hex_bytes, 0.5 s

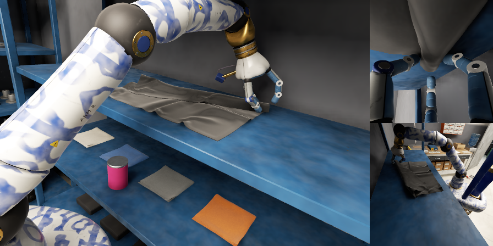R 247 175 625, 50 87 1, 57 -34 75, 48, tips 0 -32 147, 28 16 147, -28 16 147. Camera 1424, 4 39 92, 100 -10 0

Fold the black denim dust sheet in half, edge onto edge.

8067FD80C800800800CC78008E67EA75579E7E3800800800
